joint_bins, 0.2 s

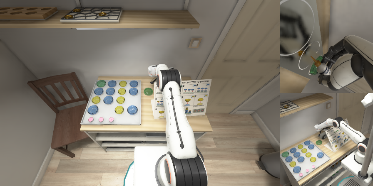R joints -4 67 62 -95 72 16, 782 -198 72, -34 -84 -42, 94 -26 -23, 28, tips 22 40 177, 34 89 178, 9 89 178, -15 61 80, -31 59 72. Torso joints 586. Base. Head 0 50. Camera 20 156 828, 64 0 -77, 0 -100 0

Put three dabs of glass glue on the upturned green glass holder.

130 126 134 125 137 138 24 128 127 128 128 128 128 128 128 128 128 127 130 128 127 129 128 128 128 128 128 128
